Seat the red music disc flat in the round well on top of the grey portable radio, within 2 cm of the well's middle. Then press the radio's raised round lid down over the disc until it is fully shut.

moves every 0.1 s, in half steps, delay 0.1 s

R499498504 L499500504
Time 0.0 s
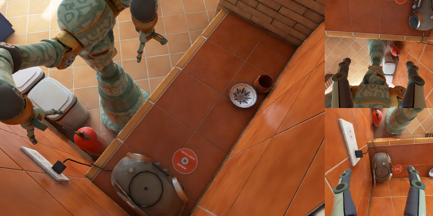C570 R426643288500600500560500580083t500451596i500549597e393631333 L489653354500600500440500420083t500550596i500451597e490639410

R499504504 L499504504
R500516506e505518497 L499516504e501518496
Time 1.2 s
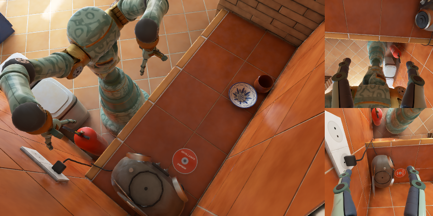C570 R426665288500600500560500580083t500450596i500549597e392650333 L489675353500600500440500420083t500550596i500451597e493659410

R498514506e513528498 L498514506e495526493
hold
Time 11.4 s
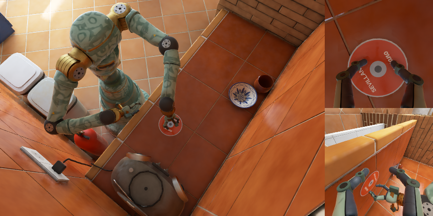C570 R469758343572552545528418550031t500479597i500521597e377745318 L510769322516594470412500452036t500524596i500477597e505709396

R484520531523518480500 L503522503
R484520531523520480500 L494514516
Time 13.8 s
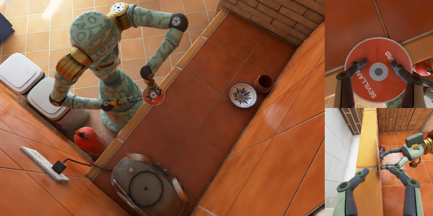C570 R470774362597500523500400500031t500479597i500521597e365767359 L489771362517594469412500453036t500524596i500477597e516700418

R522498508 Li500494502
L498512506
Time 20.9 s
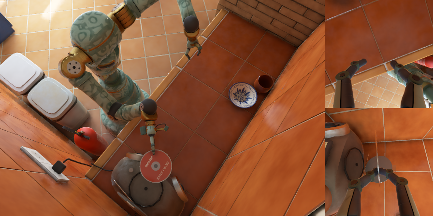C570 R491712281509513401500401487000t500496596i500503596e444751336 L536734399516594470412500452037t500524597i500476597e509695472

R485504481502532501500
R488502487502524501500
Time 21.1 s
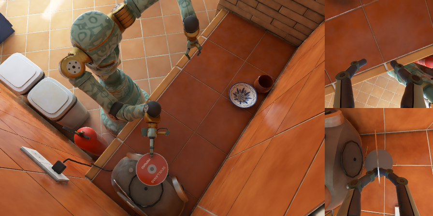C570 R489712279496513401500401487000t500496596i500503596e445749336 L536734399516594470412500452037t500524597i500476597e509695472

R491500489500516500500
R494498495
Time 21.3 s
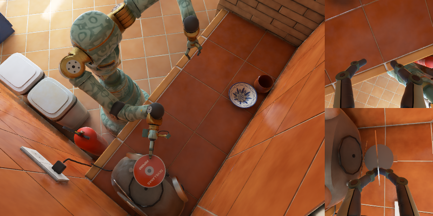C570 R488712277488514402499401486000t500496596i500503596e447747335 L536734399516594470412500452037t500524597i500476597e509695472

hold
hold
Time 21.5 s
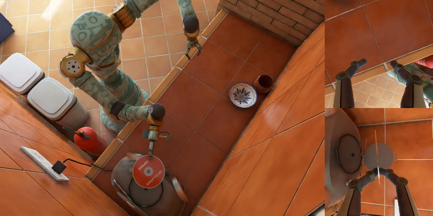C570 R488712277486514402499401487000t500496596i500503596e447746335 L536734399516594470412500452037t500524597i500476597e509695472

hold
hold
R494500498 L495498496
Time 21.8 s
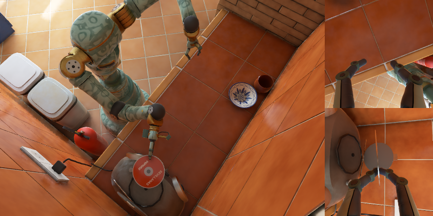C570 R488712277486514402499401487000t500496596i500503596e447746335 L536734399516594470412500452037t500524597i500476597e509695472

hold
hold
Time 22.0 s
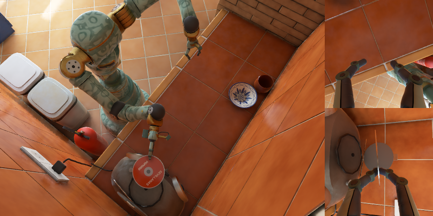C570 R488712277486514402499401487000t500496596i500503596e447747335 L536734398516594470412500452037t500524597i500476597e509695472

hold
R492510485
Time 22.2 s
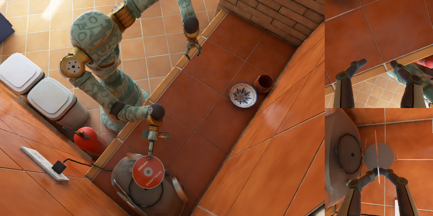C570 R488712277486514402499401487000t500496596i500503596e447747335 L536734398516594470412500452037t500524597i500476597e509695472

R489522467
R482536450497500500500
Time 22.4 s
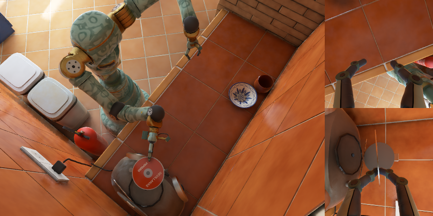C570 R487713276486513402499401487000t500496596i500503596e447747335 L536734398516594470412500452037t500524597i500476597e509695472

R479546445
R486556464504500498500
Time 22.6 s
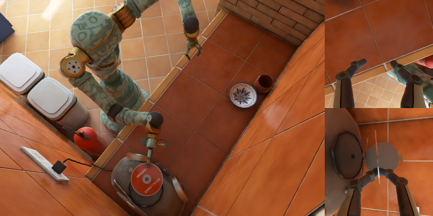C570 R485718269486512402499401488000t500496596i500503596e444748333 L536734398516594470412500452037t500524597i500476597e509695472

R494562489511500496500
R498554509520500496500
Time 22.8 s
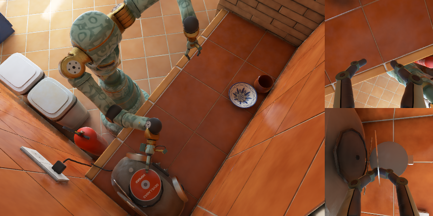C570 R485725266486515402498401485000t500496596i500503596e442750332 L536734398516594470412500452037t500524597i500476597e509695472

R500544516527500497500
R499534513530500497500
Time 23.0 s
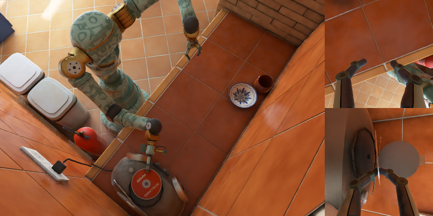C570 R485731267486523404497403477000t500496596i500503596e442752334 L536734398516594470412500452037t500524597i500476597e509695472

R499528507530500497500
R499520504524500497500
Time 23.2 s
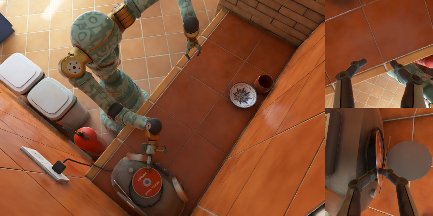C570 R485734268487533407496406467000t500496596i500503596e443752336 L536734398516594470412500452037t500524597i500476597e509695472

R497512503515500498500
R496504502507500498500
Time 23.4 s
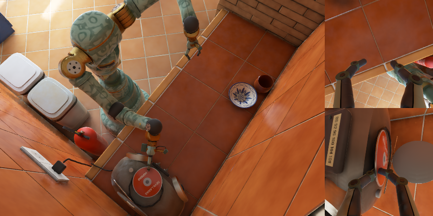C570 R485737269487541410495409460000t500495596i500503596e444751336 L536734398516594470412500452037t500524597i500476597e509695472

hold
Ri500484491
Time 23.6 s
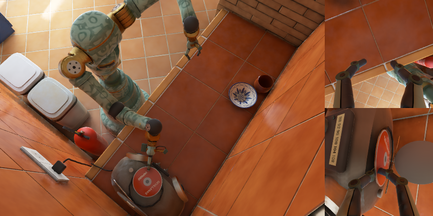C570 R485737269487542410494409458000t500495596i500503596e444751336 L536734398516594470412500452037t500524597i500476597e509695472

hold
Rt500511494i500488493
R497496500t500504498i500496498
Rt500499500i500501500
R497496500t500497500i500503500
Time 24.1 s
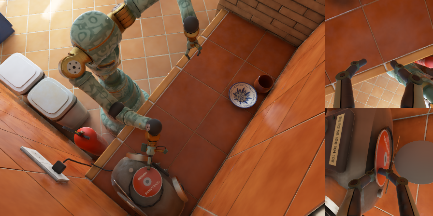C570 R485737269487542410494409458000t500495596i500504596e444751336 L536734398516594470412500452037t500524597i500476597e509695472

Rt500495500i500505500
R498502509t500495500i500507501
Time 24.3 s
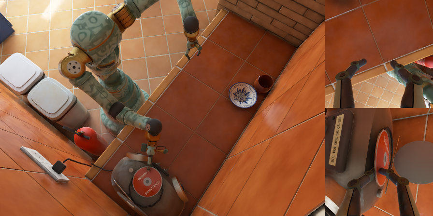C570 R485737269487542410494409458001t500493597i500505596e445751336 L536734398516594470412500452037t500524597i500476597e509695472

R499506520t500496500i500505501
R499506526503500500500
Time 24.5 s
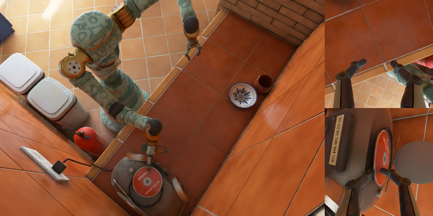C570 R485737269487542410494409458007t500490597i500508596e445751337 L536734398516594470412500452037t500524597i500476597e509695472

R499502526
R500500516503500500500
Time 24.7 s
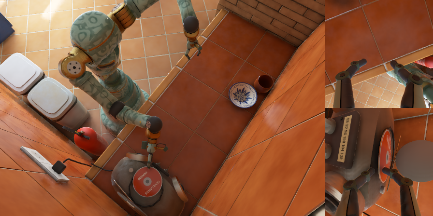C570 R485737272487543411494410457011t500488597i500510596e445752338 L536734398516594470412500452037t500524597i500476597e509695472

hold
hold
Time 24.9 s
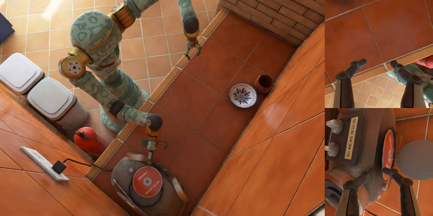C570 R486738274487544411494410457012t500488597i500510596e445753339 L536734398516594470412500452037t500524597i500476597e509695472

hold
R501490498504498498500
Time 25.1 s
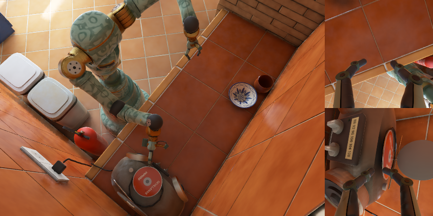C570 R486738274487544411494410456012t500488597i500510596e445753339 L536734398516594470412500452037t500524597i500476597e509695472

R504480495510496498500
R501480490515494498500
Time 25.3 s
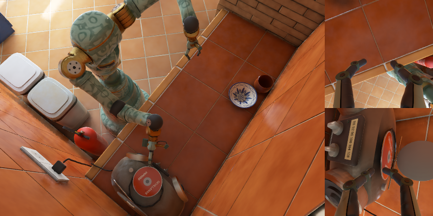C570 R486736274488546412494411454012t500488597i500510596e446752339 L536734398516594470412500452037t500524597i500476597e509695472

R496486486518492497500
R493494481524490497500
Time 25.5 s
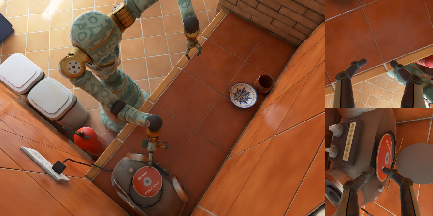C570 R487735273491551415495414449012t500488597i500511596e447749338 L536734398516594470412500452037t500524597i500476597e509695472

R493498475525490498500
R492498472525492498500
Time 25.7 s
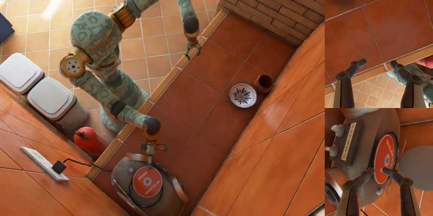C570 R487735271495559420496419441012t500488597i500511596e448747337 L536734398516594470412500452037t500524597i500476597e509695472

R491500474525492498500
R493502478523490498500
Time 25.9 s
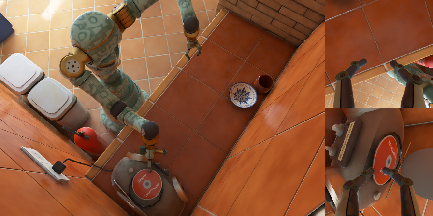C570 R486735268496565424497424436012t500488597i500511596e449744334 L536734398516594470412500452037t500524597i500476597e509695472

R493502483521490500500
R493504483521492500500t500501499
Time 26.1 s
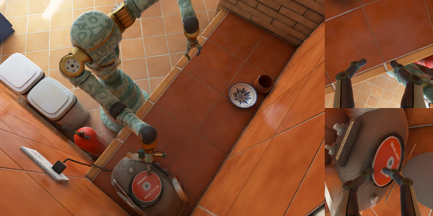C570 R486735266500572431500431428012t500488597i500511596e449741332 L536734399516594470412500452037t500524597i500476597e509695472

R493504478518494500500t500502500
R491506474516494500500t500502500
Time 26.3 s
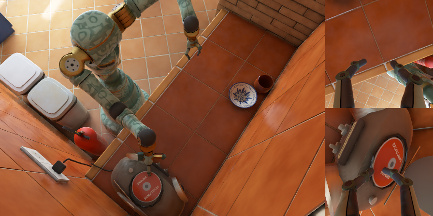C570 R486735265502577437502437423011t500489596i500511596e449738331 L536734399516594470412500452037t500524597i500476597e509695472

R491506479513494501500
R495502485511496499500
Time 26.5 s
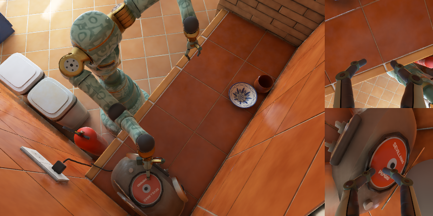C570 R485736262503581441504441419010t500490596i500511596e449735329 L536734398516594470412500452037t500524597i500476597e510695471

R493500486508498499500
R495502488506498500500t500498500
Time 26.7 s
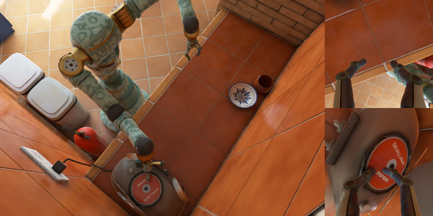C570 R485736260504583445505444417009t500490596i500511596e449733327 L536734398516594470412500452037t500524597i500476597e509695472

R497500492t500498501
R497494497497500500500t500497501
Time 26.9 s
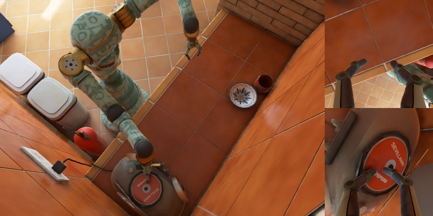C570 R485737259504584446506446416009t500491595i500511596e449731326 L536734398516594470412500452037t500524597i500476597e509695472

R496486505494502500500
R498474511490504499500
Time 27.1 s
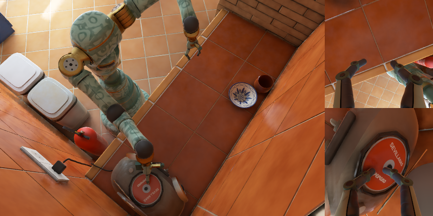C570 R485736259504583445506445417011t500489596i500511596e449731326 L536734398516594470412500452037t500524597i500476597e509695472

R500468516487506499500t500501500
R499478510490504499500t500501500
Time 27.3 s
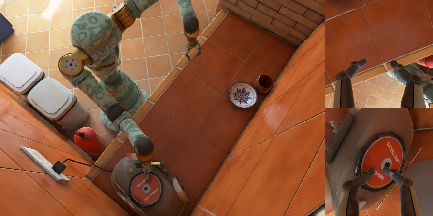C570 R485733260503581442504441419012t500488597i500511596e449731326 L536734398516594470412500452037t500524597i500476597e509695472

hold
R496498502
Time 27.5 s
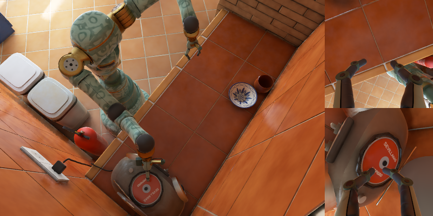C570 R485731261502579439503439421011t500489597i500511596e450731327 L536734398516594470412500452037t500524597i500476597e509695472

hold
hold
R482484500498494499500t500505500i500496500
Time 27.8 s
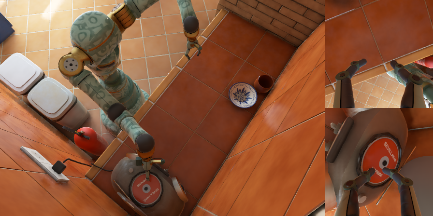C570 R485731261502579439503439421011t500489597i500511596e450732327 L536734398516594470412500452037t500524597i500476597e509695472

R463468497496486499500
R441452494491478498500t500506500i500496500
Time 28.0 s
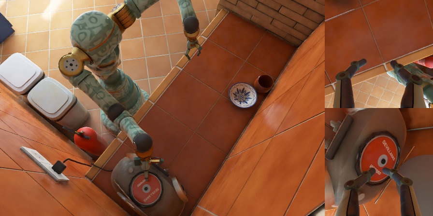C570 R483729261504579439505438421008t500491597i500509597e449732327 L536734398516594470412500452037t500524597i500476597e509695472

R427438492490470496500t500506500i500495500e464510471
R417430492488466495500
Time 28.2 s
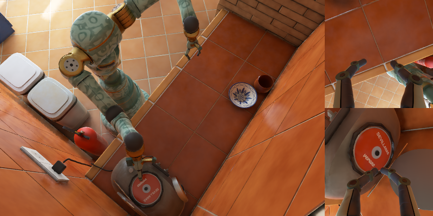C570 R477723260511576436512435425002t500494597i500507597e447734326 L536734398516594470412500452037t500524597i500476597e509695472

R414428486488464495500i500495500
R417432473489466498500t500503498i500496498
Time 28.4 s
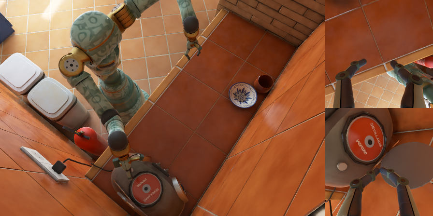C570 R468716259521573435520432429000t500497597i500506597e442734322 L536734398516594470412500452037t500524597i500476597e509695472

R428438458489468498500t500509495i500489494
R454464434490472496500t500513492i500482489
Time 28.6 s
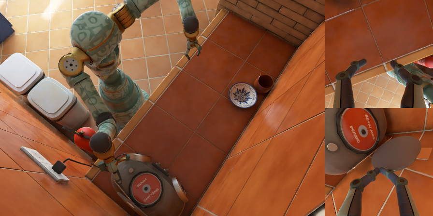C570 R460709255529570435528429436000t500497597i500505597e438732317 L536734398516594470412500452037t500524597i500476597e509695472

R484490417493478496500t500515491i500480487
R524512436t500514492i500480488
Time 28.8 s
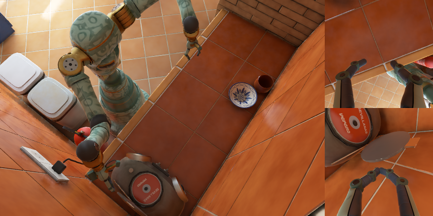C570 R457706250535568436532427440000t500498596i500504596e434727313 L536734398516594470412500452037t500524597i500476597e509695472

R555524471
R565524514500502500500
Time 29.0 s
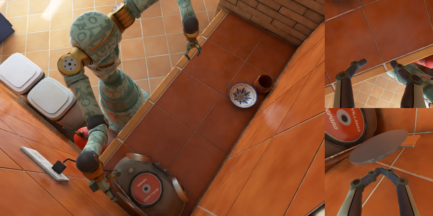C570 R460708241539567437535426442000t500499596i500504596e432723312 L536734398516594470412500452037t500524597i500476597e509695472

R563520547500506500500
R564524561498510499500
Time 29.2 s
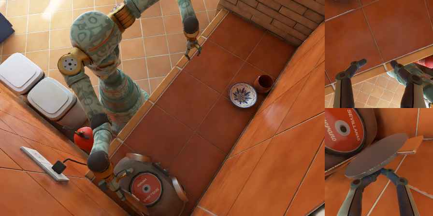C570 R468710244538567437534426442000t500499596i500505597e435724313 L536734398516594470412500452037t500524597i500476597e509695472

R565534562498512499500
R561548555500512500500
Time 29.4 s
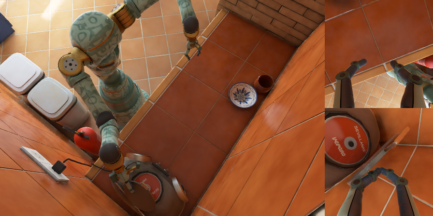C570 R475713250536567435532426441000t500499596i500505597e439728317 L536734398516594470412500452037t500524597i500476597e509695472

R554558547500512500500
R541564538500510500500
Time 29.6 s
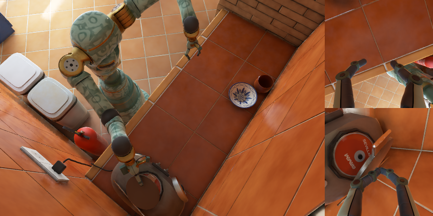C570 R481719256533567433529426440000t500499596i500505597e443733322 L536734398516594470412500452037t500524597i500476597e509695472

R529566528500508500500
R517556517
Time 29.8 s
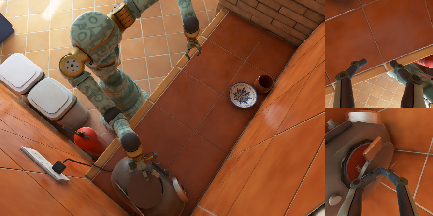C570 R486726260530567432527426439000t500499596i500505597e444738326 L536734398516594470412500452037t500524597i500476597e509695472

R511544509
R506532505
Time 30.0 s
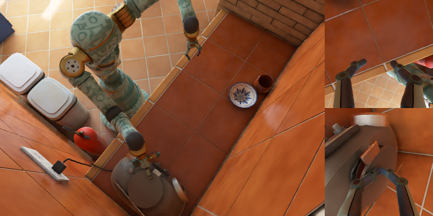C570 R487732261529567432526426438000t500499596i500505597e444742328 L536734398516594470412500452037t500524597i500476597e509695472

R502522504
R497510503
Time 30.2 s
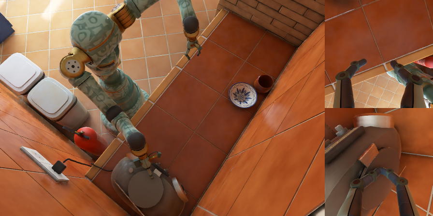C570 R488735261529567432526426439000t500499596i500505597e444744330 L536734398516594470412500452037t500524597i500476597e509695472

R497502503i500479487
R498486506
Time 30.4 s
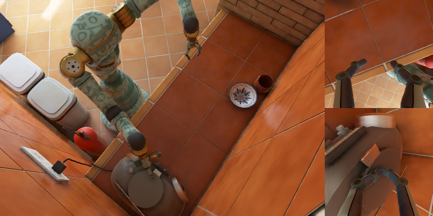C570 R488736262529567432526425439000t500501595i500506597e444745330 L536734398516594470412500452037t500524597i500476597e509695472

R498470511
R497452516
